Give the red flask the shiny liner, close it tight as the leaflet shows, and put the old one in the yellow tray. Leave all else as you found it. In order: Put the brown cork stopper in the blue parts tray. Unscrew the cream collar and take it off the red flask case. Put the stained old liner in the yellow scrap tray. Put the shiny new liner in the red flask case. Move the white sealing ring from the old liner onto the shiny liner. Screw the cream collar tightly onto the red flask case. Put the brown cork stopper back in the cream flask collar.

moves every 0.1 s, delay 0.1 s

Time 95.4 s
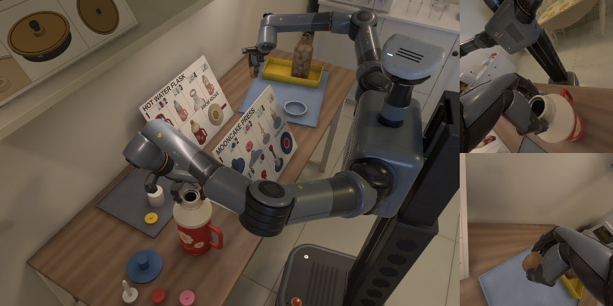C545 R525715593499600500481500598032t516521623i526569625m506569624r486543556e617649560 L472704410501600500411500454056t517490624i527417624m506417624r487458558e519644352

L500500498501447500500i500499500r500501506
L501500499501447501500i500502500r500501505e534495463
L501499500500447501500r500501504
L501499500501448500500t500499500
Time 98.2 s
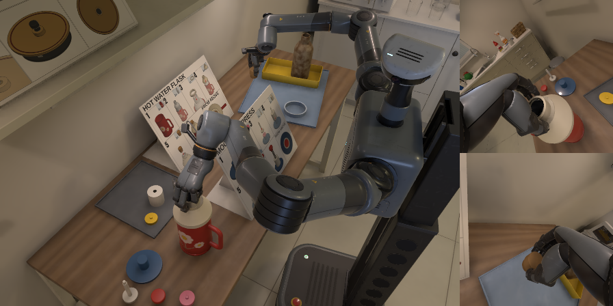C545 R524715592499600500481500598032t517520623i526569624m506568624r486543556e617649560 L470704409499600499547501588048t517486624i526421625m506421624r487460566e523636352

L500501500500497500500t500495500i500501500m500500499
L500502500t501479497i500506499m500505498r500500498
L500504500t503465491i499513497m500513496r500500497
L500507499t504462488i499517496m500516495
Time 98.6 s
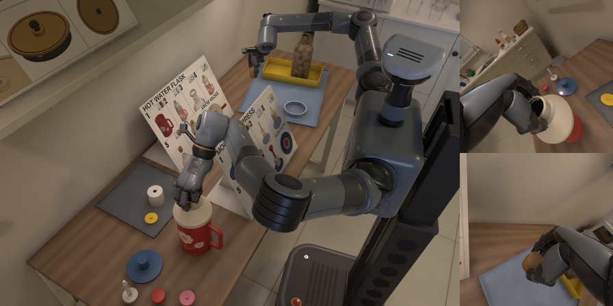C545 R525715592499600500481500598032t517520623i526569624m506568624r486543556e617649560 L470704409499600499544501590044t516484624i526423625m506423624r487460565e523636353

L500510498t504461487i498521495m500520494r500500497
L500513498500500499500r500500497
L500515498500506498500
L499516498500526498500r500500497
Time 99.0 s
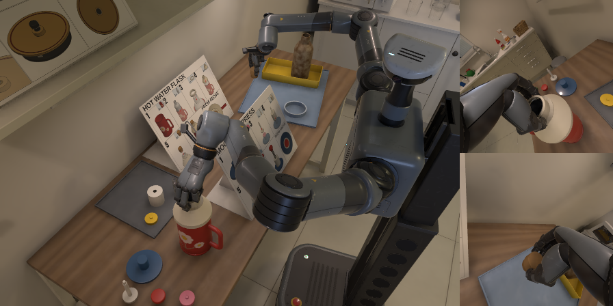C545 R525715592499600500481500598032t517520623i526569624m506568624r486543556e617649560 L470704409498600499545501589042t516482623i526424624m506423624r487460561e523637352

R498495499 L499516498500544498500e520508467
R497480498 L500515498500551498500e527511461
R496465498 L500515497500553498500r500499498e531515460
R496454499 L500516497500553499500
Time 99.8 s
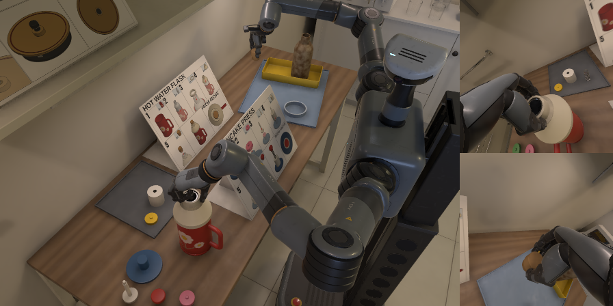C545 R525687591498600500480500598032t517520623i526569624m506568624r486543556e618645558 L471705410499600500596501470042t515483623i526425624m506424624r487458557e546645326

R491485463500488500500t502523494i499486496m500492498 L498515497500542499500
R489493459500487499500t503520495i499487496m500493497 L498515497500540498500
R487496458500486499500 L497515497499540498500
R487497457500486499500t503519496i499488497m500494498 L497515497499540498500
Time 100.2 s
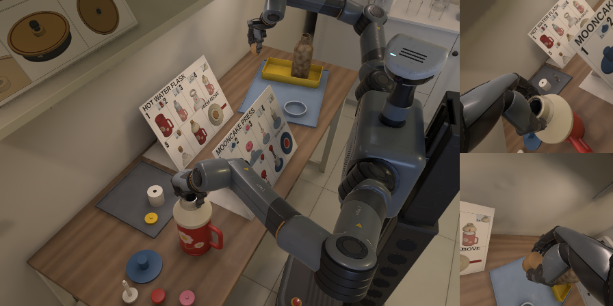C545 R523680575498600500463500593032t516520623i526569624m506568624r486543556e620643558 L471705410498600500560501420042t515484623i526425624m506424623r487458557e546645326

R487497456500486499500t503521495i499487496m500493498 L497515497499542498500
R486497454499485499500m500494498 L497515498500545498500
R486497451499483500500 L497515499500548498500
R487497448500482500500m500493498 L497515499499551498500
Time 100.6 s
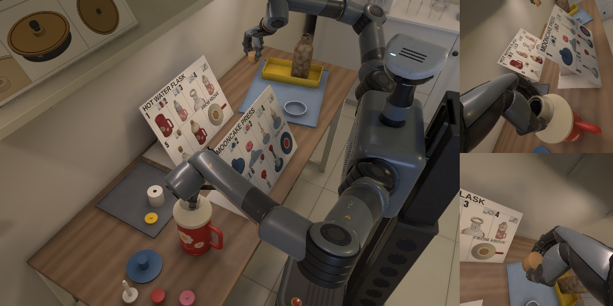C545 R519678556499600499443500582032t517520623i526569624m506568624r486543556e618643557 L472705410498600501500501400042t516484623i526425624m506424623r487458557e536644334

R487498447500482499500t503522495e489493498 L497515499499553499500
R487498446499482499500 L497515500499553499500e464506537
R487499446499482500500t503526493i499485496m500491497 L497515501499545498500e471506534
R488500446499482500500t503523494i499486496m500492497 L497515501499535498500e478507527
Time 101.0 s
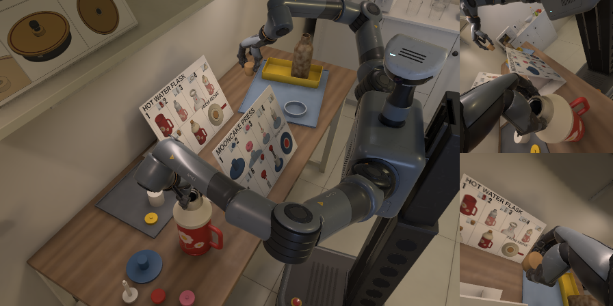C545 R515677533499600500423500564032t517520623i526569624m506568624r486543556e612640556 L472705409499600502432500427042t517484623i526425624m506425623r487458557e522645347

R488500447499482500500t503525493i499485495m500491497 L498515501498530499500e483508522
R487499448500482500500t504529491i499483494m500489496 L498515501498528499500e486506521
R487499454500484499500t504530491m500488496 L498515501499528499500e488506519
R488499461499487499500t503527492i499484495m500490496 L498515500499528499500e490506517
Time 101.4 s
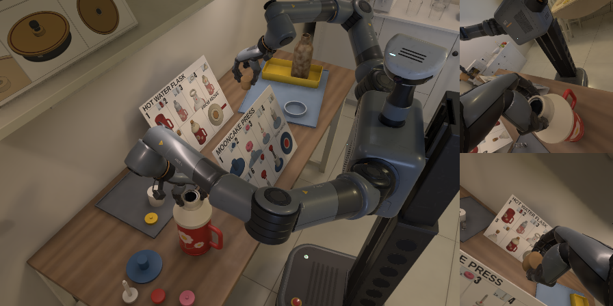C545 R511676508500600500408500539031t517521623i526569624m506568624r486543556e602637554 L472705409500600501406500467042t520484623i526425624m506426623r487458557e517646355

R491500475499492500500t504528492i499483495m500489496 L499515499499520499500e493504512
R495501490t503520495i499487497m500493498 Le496504505
hold
Rt502519496i499488497m500494498
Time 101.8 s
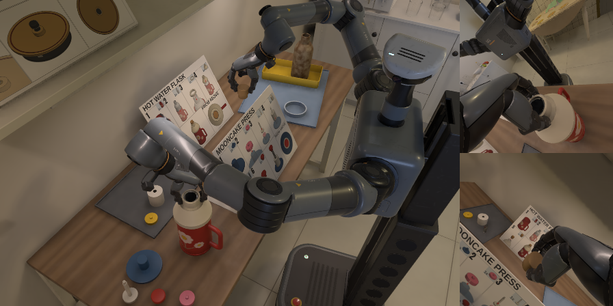C545 R509676502499600499405500532032t517521623i526569624m506568624r486543556e598636553 L472705410501600500402501482042t524485623i526425624m506428623r487458557e515646358

Rt502518496
hold
R496501499
R495501498
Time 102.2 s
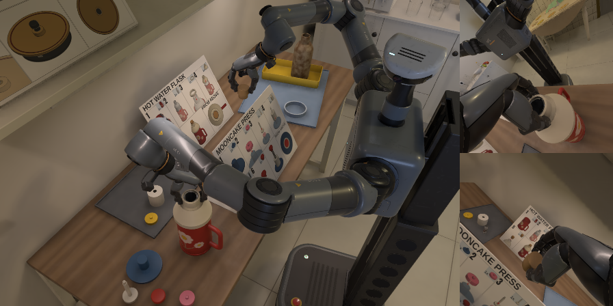C545 R509676502499600499405500532032t517521623i526569624m506568624r486543556e598636553 L472705410501600500402501482042t523485623i526425624m506428623r487458557e515646358

Rt502520495i499487496
hold
hold
R492501486500497500500t503522495i499486496m500492497 L499511497500501500500t498472494i499513498m500510498r500499500
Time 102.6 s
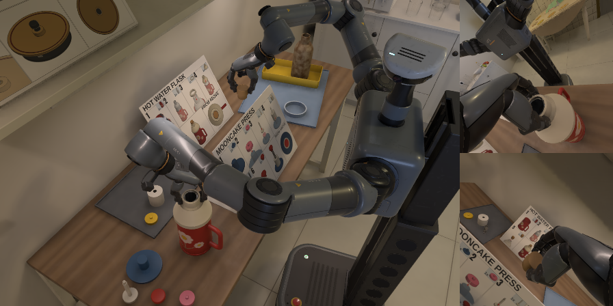C545 R509676501499600499405500532032t516521623i526569624m506568624r486543556e598636553 L472705410501600500402501482042t523485623i526425624m506428623r487458557e515646358

R485502472500494500500 L499507497500499500500t499493500i500503500m500503500r500499500
R480503460501492499500 L498505497t500501500i500499500m500499500r500501500
R478504453501491500500 L498502496t500501500i500498500m500499500r500501500
R479504450500490500500 L499500497500500500500t500501500i500498500m500498500
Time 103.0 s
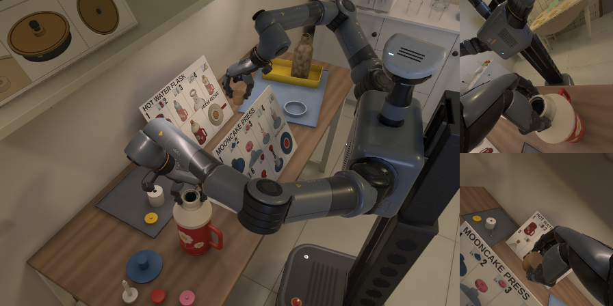C545 R503677489500600499403500523032t517520623i526569624m506568624r486543556e584635548 L472705409501600500402501481045t523487624i526423624m506426623r487458557e515646358

R481503452499490500500t503526493i499485496m500491497 L500497498500498500500t500502500i500498500m500498500
R482502453499491501500t504529491i499483495m500489496 L500488499t499506499i501493500m500493500r500500502
R482503454500491501500t504533489i499481494m500487495e469497473 L500477500t496510500i501488501m500485501r500501505
R482503455500490501500e471497471 L500465497500499501500t495509500m500483501r500502506
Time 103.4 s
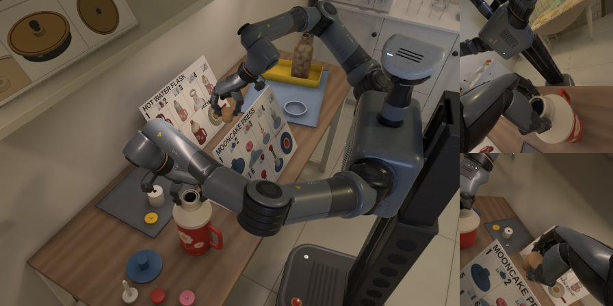C545 R494678468500600499400500509031t517521623i526569624m506568624r486543556e569634537 L472702408501600500402501479055t523491623i527418624m506420623r487458558e516645357

R481503454500490501500t504531490 L501459490500496500500t496505500m500490501r500501506
R480502454499491500500m500488495 L504470474500490500500t497501500m500499500r500500505
R479503452499491500500t504529491i499482494m500489496 L507487458500485500500e523494467
R479507453500490501500t504527492i499483495 L508497450500482500500
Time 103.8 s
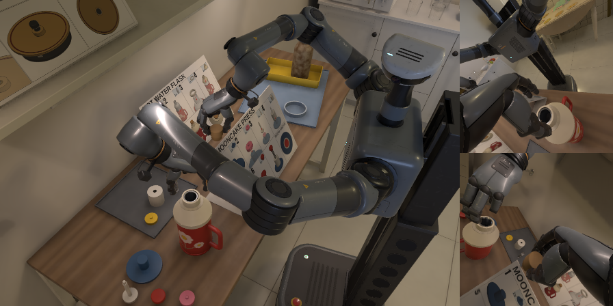C545 R486679448501600499400501495031t516521623i526569624m506568624r486543556e557634522 L473688401500600500405500469072t518497624i528410625m506408624r487460565e522641349

R480511454500490501500t504526493i499484495m500490497 L508499450500482499500r500500501
R480514456499491501500t503525493m500491497 L509499450500482499500
R481516458499491501500t503524493i499485495 L509499451500482500500
R481517458499491501500t503524494i499485496 L509500451500482500500
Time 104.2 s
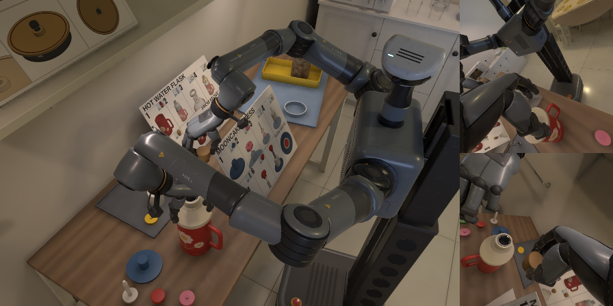C545 R477684428501600499402501481031t517521623i526569624m506568624r486543556e548639506 L477687379500600501417501444071t517497624i528410625m506410624r487460567e535643334

R482517458499492501500 L508500452500483499500
R486514464500493501500t503525493i499484495 L507499460499486499500
R490511473500495501500 L505499472499489500500
R494506487499497501500 L503499486
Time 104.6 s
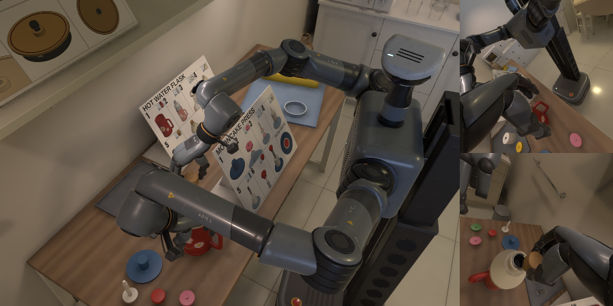C545 R470691410501600500405501469031t517521623i526569624m506568624r486543556e543646491 L480687359500600501433501425071t517497624i528410625m506410624r487460567e545645327

Rt503527492i499483495m500490496
Rt503525494i499485496m500491497
R500500501t503518496i499488497m500494498
hold
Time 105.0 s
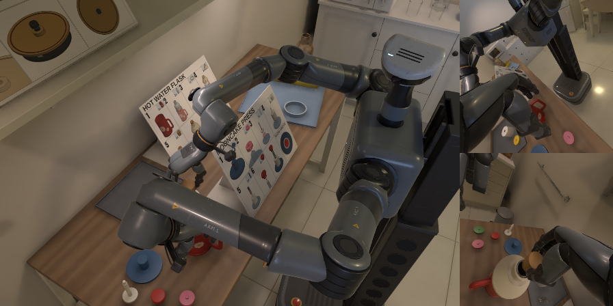C545 R470692409500600499405500468032t517521623i526569624m506568624r486543556e543646490 L480687359500600500434500425071t517497624i528410625m506410624r487460567e546645327

hold
R501499500t502519496 L500500500500499500500
R503499501t502521495i499487496m500493498
R503499501 L501500501500500500500
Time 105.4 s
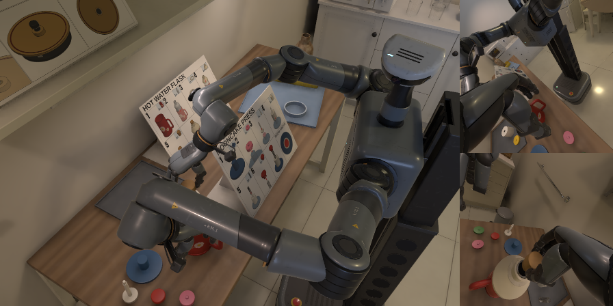C545 R470691409500600499405500468032t517520623i526569624m506568624r486543556e543646491 L480687359500600500435500424071t517497624i528410625m506410624r487460567e546645327

Ri499486496
Rt502522494m500492497
hold
hold
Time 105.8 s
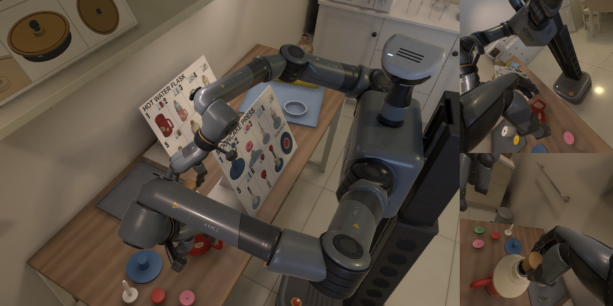C545 R471691409500600499405500468032t516520623i526569624m506568624r486543556e543646491 L480687359500600500434500424071t517497624i528410625m506410624r487460567e546645327

R501501501
R502504501
R502506500
R501506500
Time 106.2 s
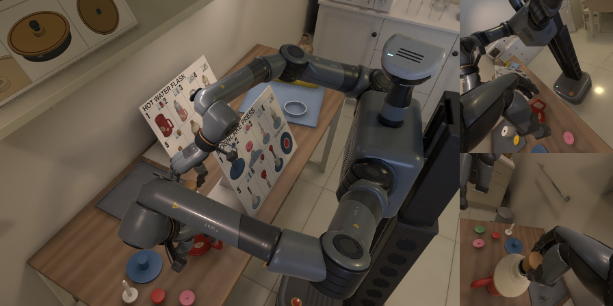C545 R471693409500600499405500468032t516520623i526569624m506568624r486543556e543646491 L480687359500600500434500424071t517497624i528410625m506410624r487460567e546645327

R500505500t503523494
R500505501
R500505501
R500505501
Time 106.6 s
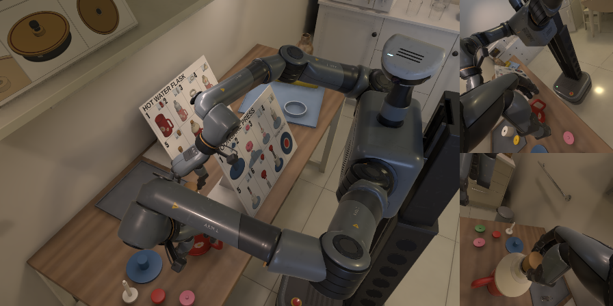C545 R471695409500600499405500468032t516521623i526569624m506568624r486543556e543647492 L480687359500600500434500424071t517497624i528410625m506410624r487460567e546645327

R500505500
R500505500
R500505500
R500506500
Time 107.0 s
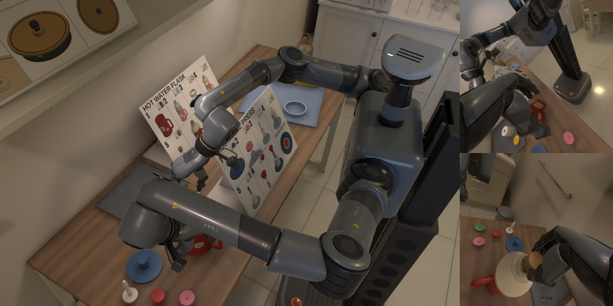C545 R471697409500600499405500468032t516521623i526569624m506568624r486543556e543648492 L480687359500600500434500424071t517497624i528410625m506410624r487460567e546645327

R500506500
R500505500
R501505500
R501505500
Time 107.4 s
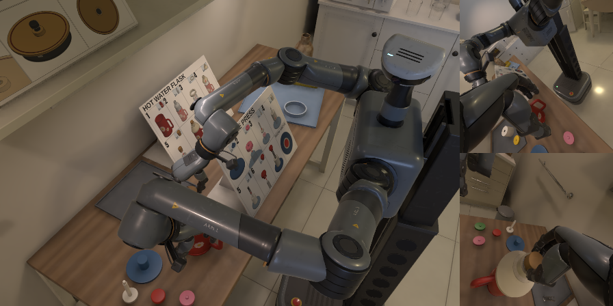C545 R471700409500600499405500468032t516521623i526569624m506568624r486543556e543649492 L480687359500600500434500424071t517497624i528410625m506410624r487460567e546645327

hold
R500503500t504527493i499484496m500490497
R500503500t504530491i499482495m500488496
R500500500t505534489i499481494m500487495
Rt505533489
hold
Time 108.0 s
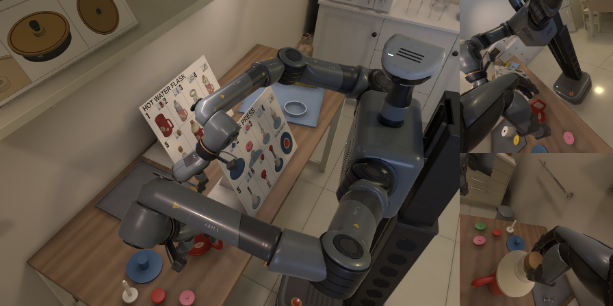C545 R471700409500600499405500468031t517521623i525569624m506568624r486543556e543649492 L480687359500600500434500424071t517497624i528410625m506410624r487460567e546645327

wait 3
R500501501500501500500t504529492i499483495m500488496
R500500501500503500500t502514497i499492498m500495498
R500500500500503500500t500499500i500501500m500501500
R500500500500503500500
